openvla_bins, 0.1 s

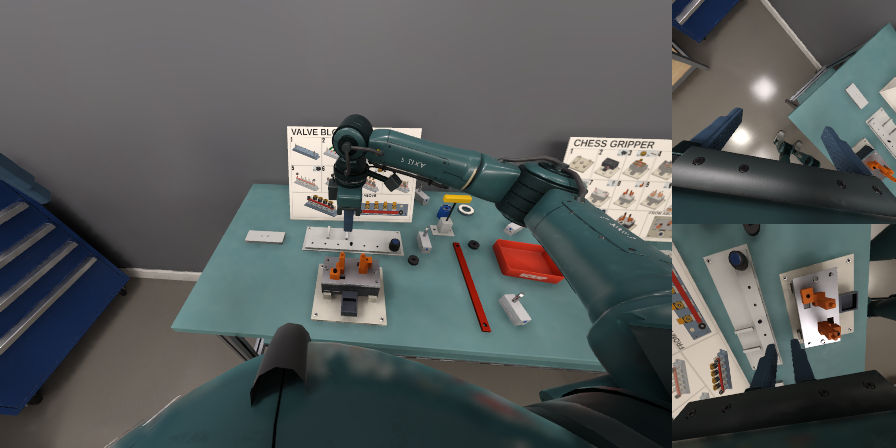R 30 -4 539, 0 71 71, -8 71 -70, 20. L -460 -21 285, -13 52 84, 87 -35 35, 110. Base. Head -10 45. Camera 1396, 0 -71 -71

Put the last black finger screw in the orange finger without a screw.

132 130 143 127 128 128 47 128 128 128 128 128 128 255 128 128 128 128 128
